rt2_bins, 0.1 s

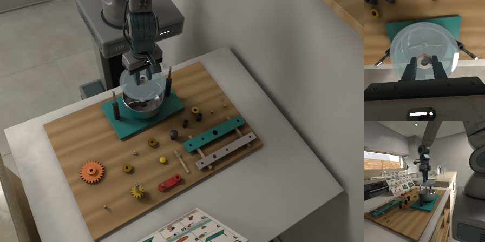R 401 -81 192, 0 0 -100, 6 -100 0, 31. Base. Camera 927 -333 954, -38 33 -87, 50 86 11

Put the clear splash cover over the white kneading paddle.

0 128 128 126 128 128 128 255 128 128 128
